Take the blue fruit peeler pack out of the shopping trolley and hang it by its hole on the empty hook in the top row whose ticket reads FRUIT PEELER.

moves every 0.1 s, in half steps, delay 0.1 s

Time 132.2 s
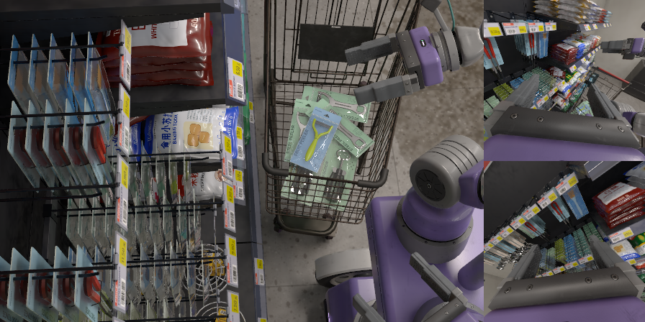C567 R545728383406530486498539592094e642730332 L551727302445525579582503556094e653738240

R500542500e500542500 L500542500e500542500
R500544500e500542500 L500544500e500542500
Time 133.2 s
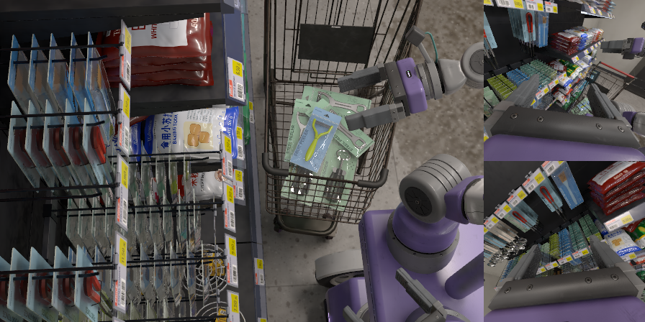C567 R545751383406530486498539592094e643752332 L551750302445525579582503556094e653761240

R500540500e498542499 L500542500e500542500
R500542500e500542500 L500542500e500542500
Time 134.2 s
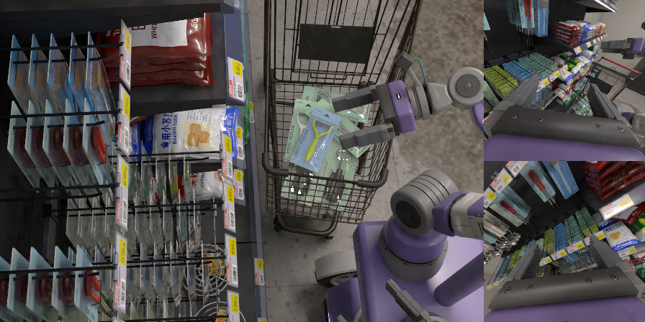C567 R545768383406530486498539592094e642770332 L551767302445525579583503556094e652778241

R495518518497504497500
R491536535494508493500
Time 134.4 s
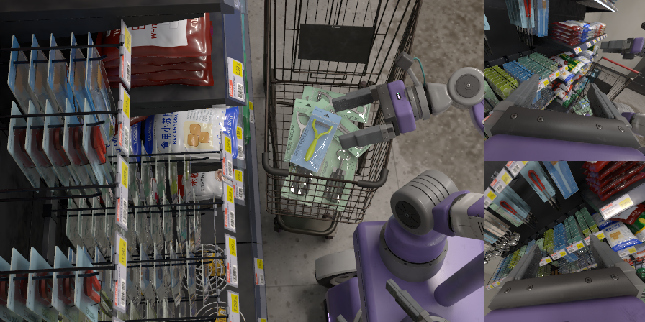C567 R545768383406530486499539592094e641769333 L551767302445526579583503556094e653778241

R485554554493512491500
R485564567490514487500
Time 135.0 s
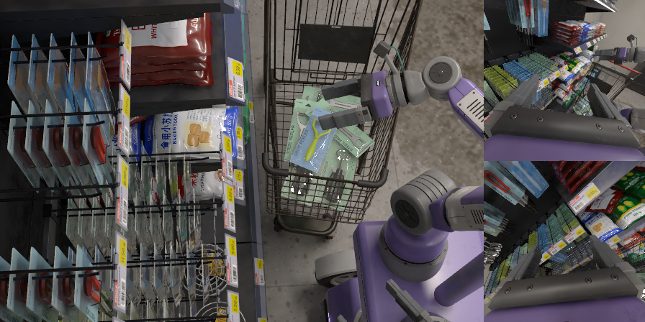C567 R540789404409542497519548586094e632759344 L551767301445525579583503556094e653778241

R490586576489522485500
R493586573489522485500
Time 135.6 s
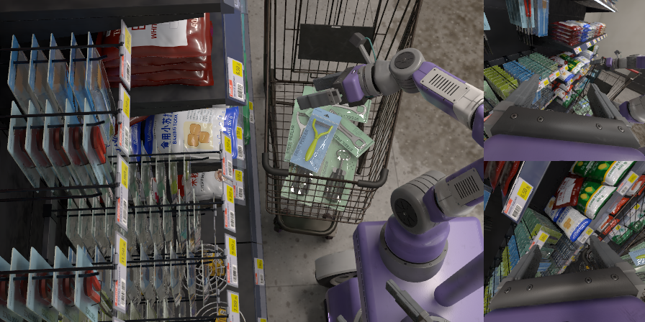C567 R537817427419558510547554570094e618751365 L551767302445525579583503556094e653778241

R507600559488524482500
R511600556488526482500
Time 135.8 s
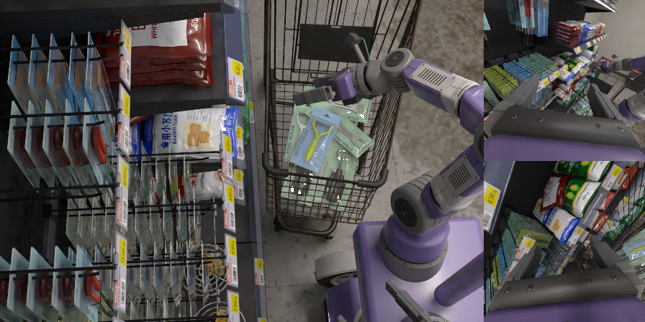C567 R538828434424563514556553563094e613750373 L551767301445525579583503556094e653778241

R513602554488526480500
R515602551488526480500
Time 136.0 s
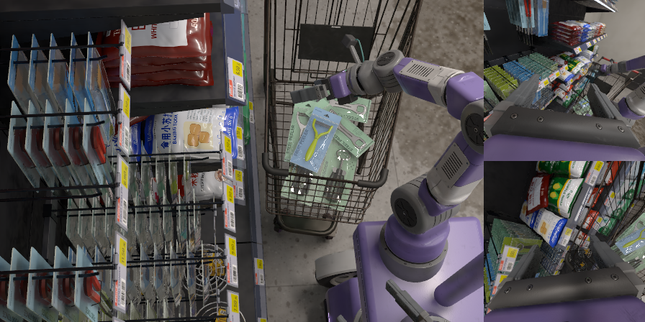C567 R539839440430569518565552555094e609751382 L551767302445525579583503556094e653778241

R518602548488526480500
R522600543489526479500
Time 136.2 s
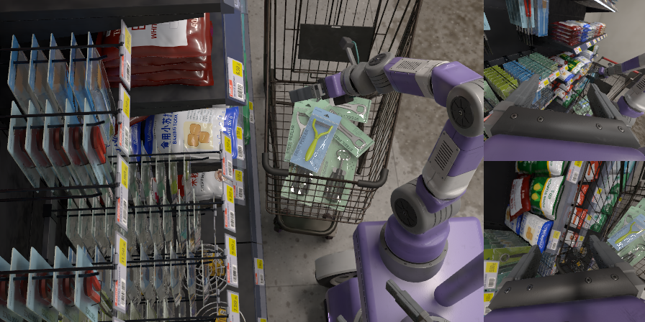C567 R541850445437575521574549546094e603753391 L551767301445525579583503556094e653778241

R525598540487526478500
R527598536487526478500
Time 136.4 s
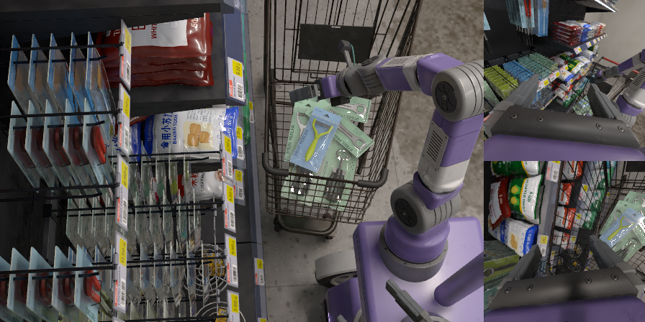C567 R543861450445581523582545536094e598756399 L551767302445525579583503556094e653778241

R528600532490528477500
R529600526490528475500
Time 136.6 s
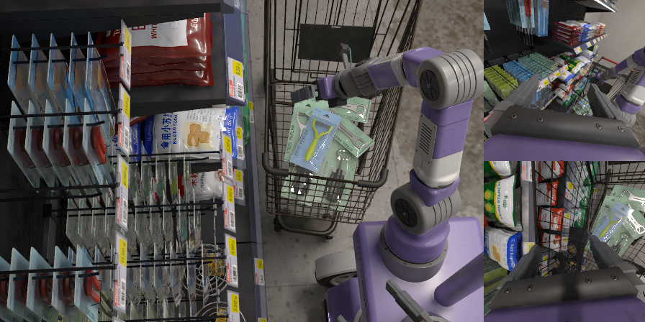C567 R546872454455586524588539526094e593760406 L551767301445525579583503556094e653778241

R527598523490526475500
R527596525490526477500
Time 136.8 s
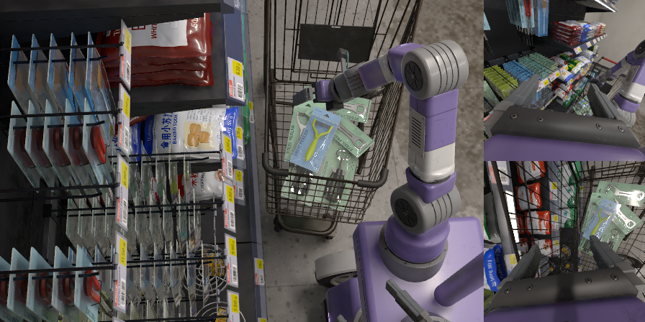C567 R549883456466591524594532515094e587765414 L551767302445525579583503556094e653778241

R525594525490526477500
R523590519492526476500
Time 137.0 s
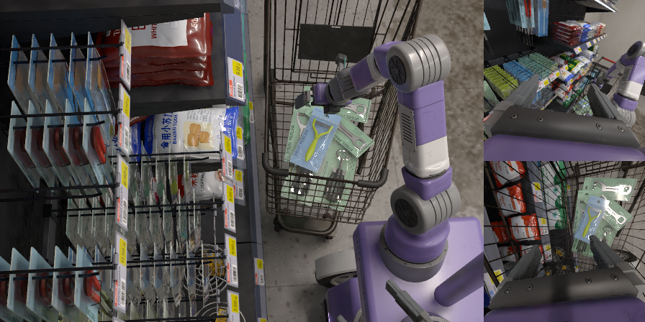C567 R552893459476594523597524504094e582772420 L551767301445526579583503556094e653778241

R517590517492528476500
R513590516492528476500e454576547
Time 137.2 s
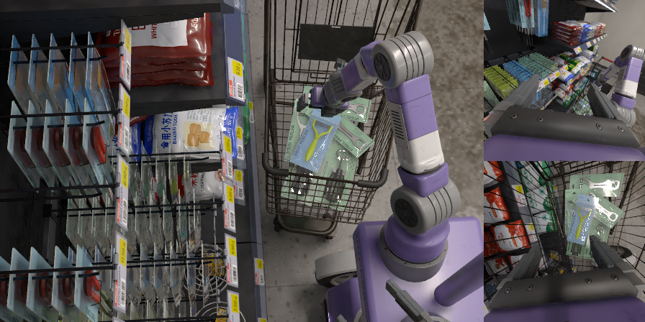C567 R554903461487597522599514494094e577780426 L551767302445526579583503556094e653778241

R512590513494528476500e454580540
R504586512494526476500e457584535
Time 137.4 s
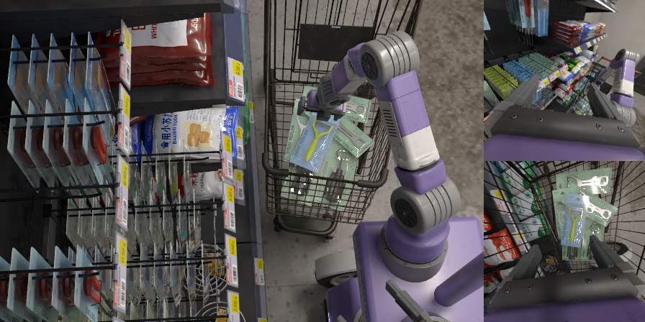C567 R556914463498598520598505483094e572788430 L551767302445526579583503556094e653778241

R500582511496526477500e461586530
R495576507497524480500e463584522
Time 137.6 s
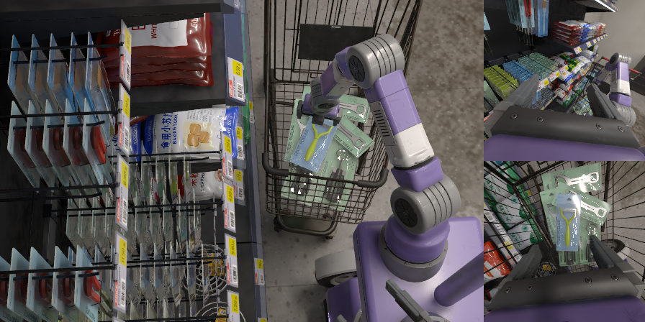C567 R556923464509598517596496474094e568798434 L551767301445525579583503556094e653778241

R490560503499520485500e469570514
R489542500500514489500
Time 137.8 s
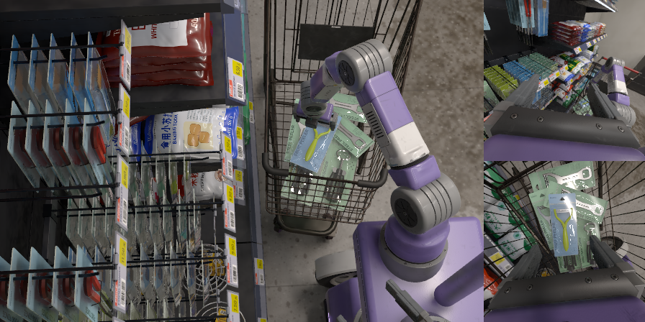C567 R556931464518597515593489465094e565806436 L551767302445526579583503556094e653778241

R494522500500506494500
hold
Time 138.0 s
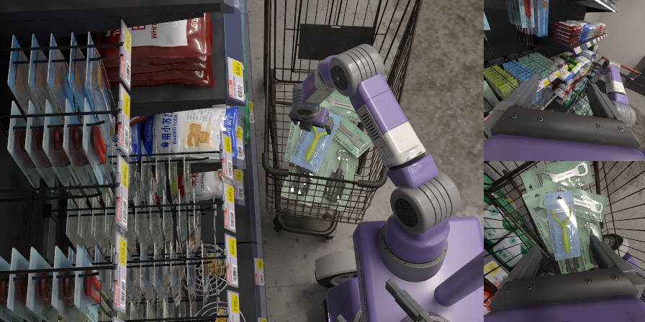C567 R555935464522597514591485461094e563809436 L551767302445526579583503556094e653778241

hold
R500500500500500500500
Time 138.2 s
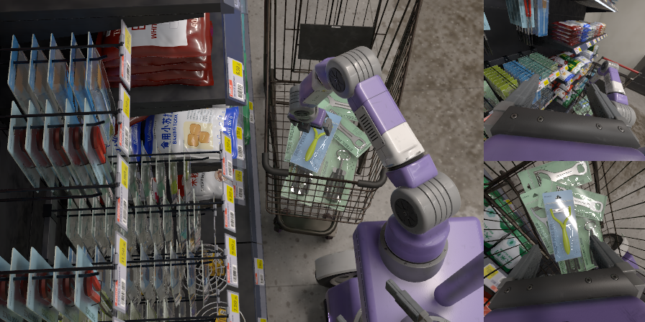C567 R555935464522596515591485461094e563809436 L551767302445525579583503556094e653778241

hold
R500504500
R503516503
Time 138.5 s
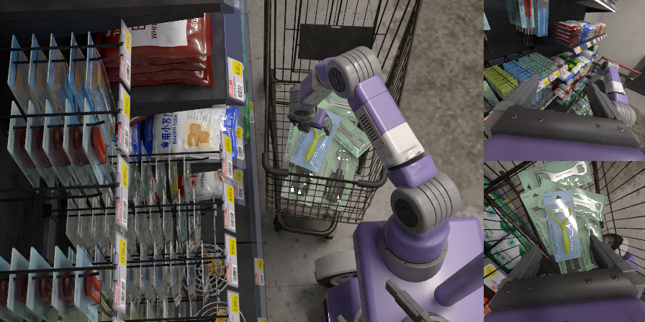C567 R554935464522596514591485461094e563810436 L551767302445526579583503556094e653778241

R508532507
R511546511
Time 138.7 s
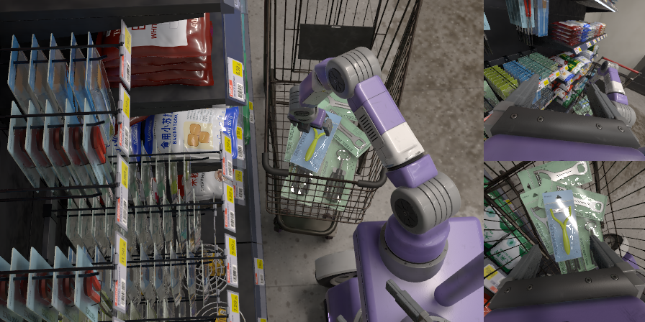C567 R555937465522596514591485461094e563813437 L551767301445525579583503556094e653778241

R510556513
R511568515
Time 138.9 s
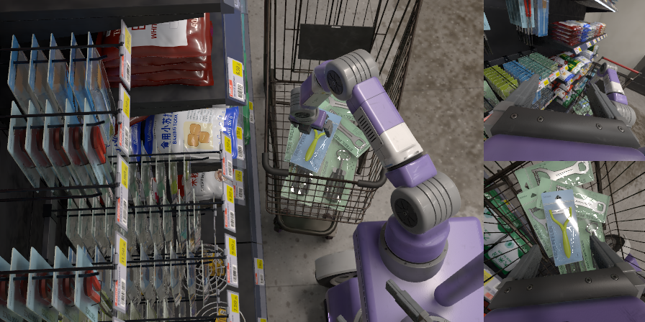C567 R556943466522596514591485461094e563818438 L551767302445526579583503556094e653778241

R511576515
R513572511
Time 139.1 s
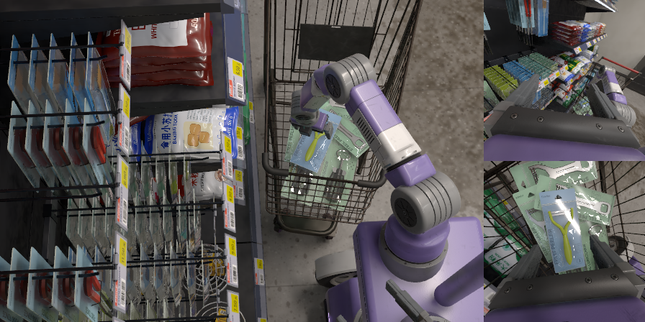C567 R557951468522596514591485461094e563827439 L551767301445526579583503556094e653778241

R513562509501500503500
R510550508
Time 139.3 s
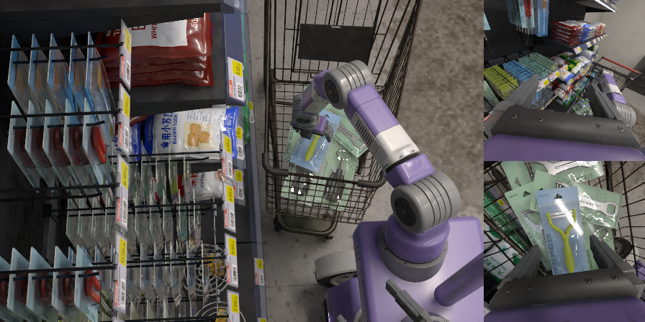C567 R559958469522596514591485461094e564833439 L551767302445526579583503556094e653778241

R509538505
R507526505500500500500
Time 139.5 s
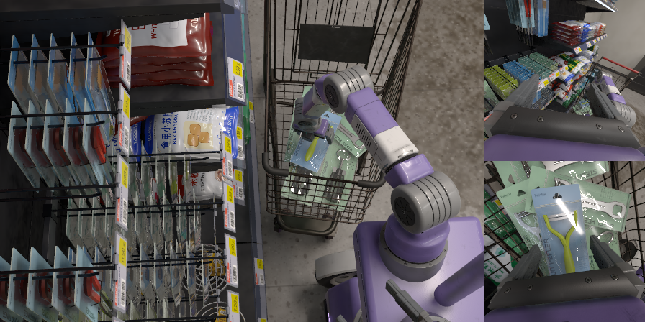C567 R560963469522597514591485461094e565838439 L551767302445526579583503556094e653778241

R509516504
R509510499
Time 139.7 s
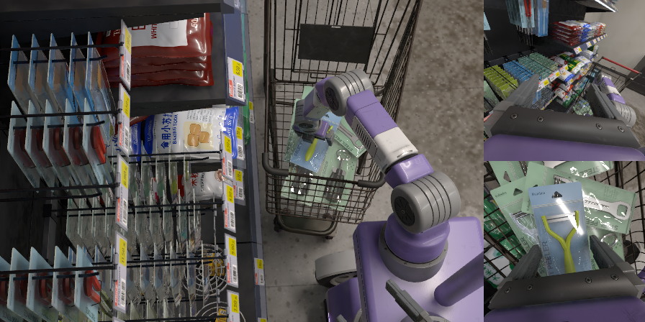C567 R561966470522597514591485461094e566840440 L551767302445526579583503556094e653778241

R509510499
R508512501
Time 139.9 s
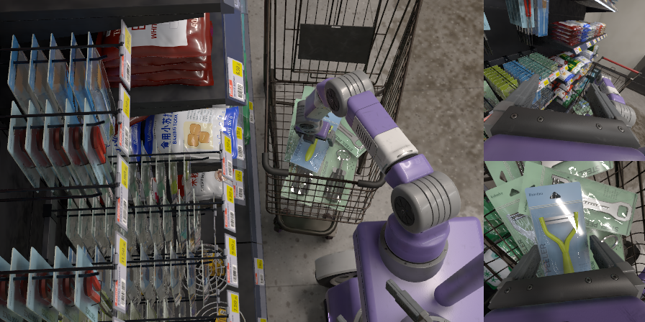C567 R562967470522597514591485461094e566841439 L551767302445526579583503556094e653778241

R505514504
R504516501
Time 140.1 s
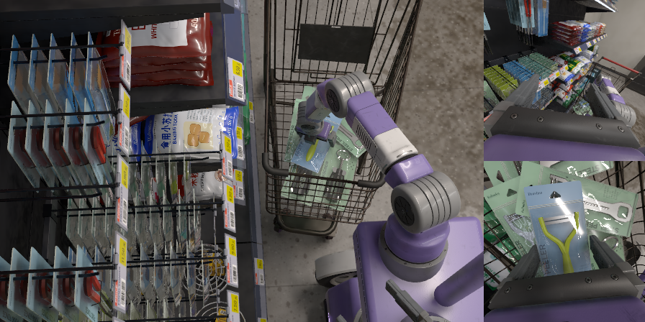C567 R562968470522597514591486461094e566842440 L551767301445525579583503556094e653778241

R504514500
R504510500
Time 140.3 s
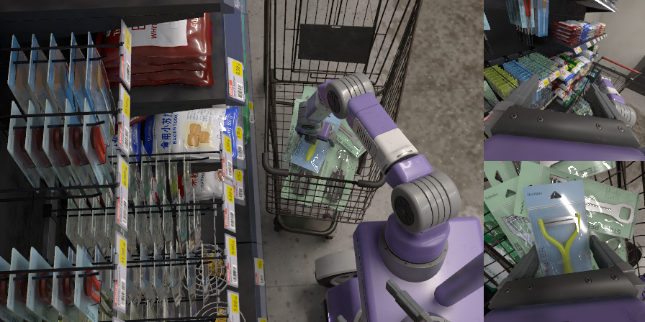C567 R563969470521597515591486461094e567843440 L551767301445525579583503556094e653778241

R504510500499500497492
hold
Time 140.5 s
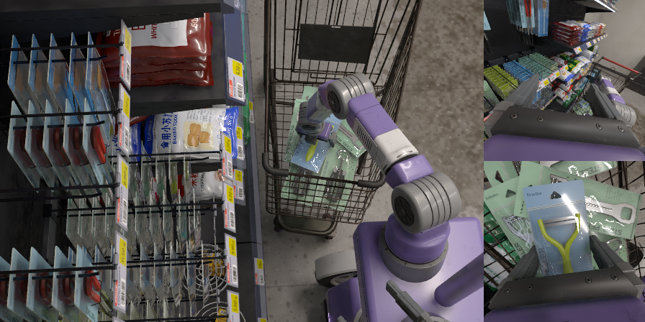C567 R563969471520597515591487461094e567843440 L551767301445525579583503556094e653778241

hold
hold
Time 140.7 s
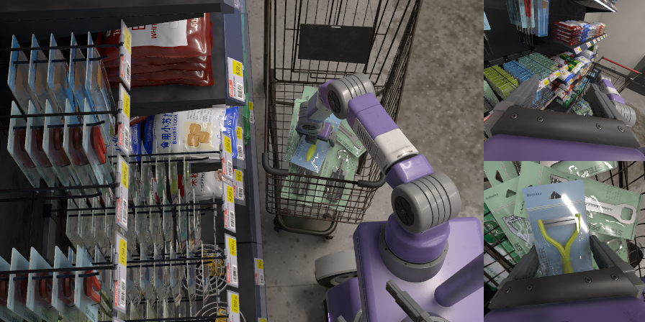C567 R563969471520597515591487461093e567843440 L551767301445525579583503556094e653778241

R505506498
R505488498
